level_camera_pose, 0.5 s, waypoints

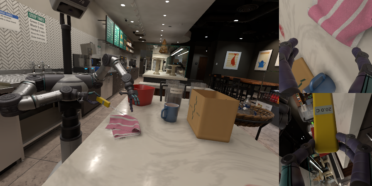R -232 224 739, 95 19 26, -23 97 12, 26, tips 0 -17 96, 8 19 96, -8 20 96. L -9 223 638, 29 72 -62, -31 69 65, 74, tips 0 43 96, 8 -42 97, -8 -43 97. Camera 1176, 2 22 97, 100 -8 0
R442556435595519526477597512026t500500500i500500500m500500500 L498556409529572438469569565074t500500500i500500500m500500500

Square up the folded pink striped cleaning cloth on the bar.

R444554432595517526479597512011t500532479i500466480m500482494 L496554419515571431486570570061t500495500i500506500m500507500
